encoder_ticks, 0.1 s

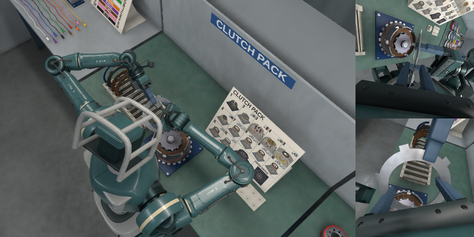R joints 96 10 -87 114 -93 47 -16, 292 178 1101, -5 71 -70, 84 41 35, 95. L joints 36 104 -22 130 -34 68 31, 292 234 1151, 4 -71 -71, 5 -71 71, 24. Torso joints 430. Base. Camera -36 -442 2328, 27 40 -88, 82 -58 -1
3142,2165,1057,3349,991,2580,1869,95,2458,3233,1801,3529,1661,2819,2405,24,430,0,0,2048

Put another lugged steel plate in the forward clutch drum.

3142,2165,1058,3350,992,2580,1869,98,2463,3238,1799,3524,1668,2826,2401,24,430,0,0,2048
